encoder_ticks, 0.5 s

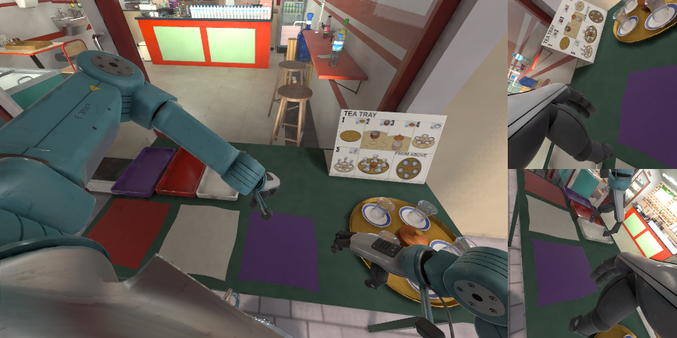R joints 20 31 -32 133 47 -87 -5, 335 -99 200, 0 -1 -100, 49 87 0, 72, tips 15 4 124, 21 92 125, 4 90 125. L joints 101 41 -125 128 39 -66 85, 406 171 189, -4 20 -98, -96 27 9, 60, tips 15 -11 125, 21 -86 126, 4 -86 125. Torso joints 427. Base. Head 28 46. Camera 105 38 665, 61 33 -72, 47 -88 0
2275,2402,1689,3559,2583,1061,1987,72,15,4,124,21,92,125,4,90,125,3195,2512,627,3499,2494,1292,3012,60,15,-11,125,21,-86,126,4,-86,125,427,0,0,2048,2367,2572

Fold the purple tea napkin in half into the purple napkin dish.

2353,2323,1592,3479,2655,1046,1844,63,15,8,124,21,87,125,4,84,125,3200,2540,631,3420,2550,1519,2757,53,15,-14,125,21,-82,126,4,-83,125,430,0,0,2048,2367,2572
